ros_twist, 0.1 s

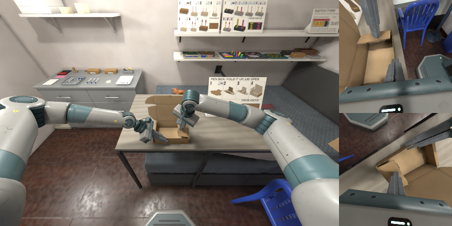R 584 -75 93, 20 6 -98, 61 78 17, 0. L 530 26 42, 1 -70 -71, -100 0 -1, 2. Base. Head 0 43. Camera 138 1 639, 73 0 -68, 0 -100 0

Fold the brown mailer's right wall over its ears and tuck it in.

right_twist: {linear: {x: 0.002, y: 0.032, z: -0.061}, angular: {x: -0.26, y: 0.11, z: 0.64}}
right_gripper: {position: 0.000}
left_twist: {linear: {x: 0.000, y: 0.000, z: 0.000}, angular: {x: 0.00, y: 0.00, z: 0.00}}
left_gripper: {position: 0.000}
cmd_vel: {linear: {x: 0.000, y: 0.000}, angular: {z: 0.00}}
head: {pan: 0.00, tilt: 0.00}
